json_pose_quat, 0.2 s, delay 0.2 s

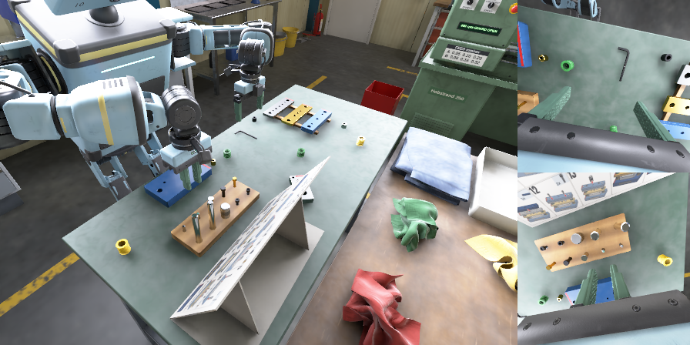R 512 -104 169, 0 0 -100, 1 -100 0, 24. L 372 289 152, 0 0 -100, 0 100 0, 110. Base. Camera 944 -408 660, -44 60 -67, 78 62 4
{"right": {"position": [0.512, -0.104, 0.169], "rotation": [0.002, 1.000, 0.005, -0.001], "gripper": 0.024}, "left": {"position": [0.372, 0.289, 0.152], "rotation": [0.000, 0.002, -1.000, 0.000], "gripper": 0.110}, "base": [0.000, 0.000, 0.000]}

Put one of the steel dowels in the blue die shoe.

{"right": {"position": [0.516, -0.103, 0.089], "rotation": [0.001, 1.000, 0.000, -0.001]}}
